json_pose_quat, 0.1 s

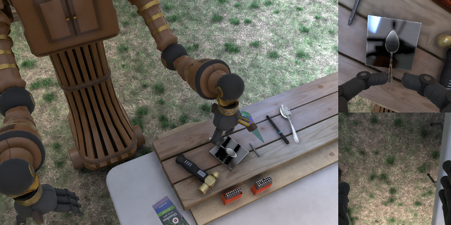R 699 -236 914, 0 0 -100, 0 100 0, 126, tips 0 -75 145, 23 74 147, 0 74 147, -23 74 147. L 657 331 875, 8 3 -100, 40 -92 0, 16, tips 0 18 129, 23 -102 129, 0 -16 131, -23 -102 129. Camera 1084 -63 1713, -56 26 -79, 41 91 0
{"right": {"position": [0.699, -0.236, 0.914], "rotation": [0.000, 0.000, 1.000, 0.000], "gripper": 0.126, "thumb": [0.000, -0.075, 0.145], "index": [0.023, 0.074, 0.147], "middle": [0.000, 0.074, 0.147], "ring": [-0.023, 0.074, 0.147]}, "left": {"position": [0.657, 0.331, 0.875], "rotation": [0.009, -0.978, -0.204, -0.044], "gripper": 0.016, "thumb": [0.000, 0.018, 0.129], "index": [0.023, -0.102, 0.129], "middle": [0.000, -0.016, 0.131], "ring": [-0.023, -0.102, 0.129]}}

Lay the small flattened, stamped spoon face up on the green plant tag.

{"right": {"position": [0.700, -0.236, 0.914]}, "left": {"position": [0.657, 0.332, 0.871], "index": [0.023, -0.103, 0.129], "ring": [-0.023, -0.103, 0.129]}}
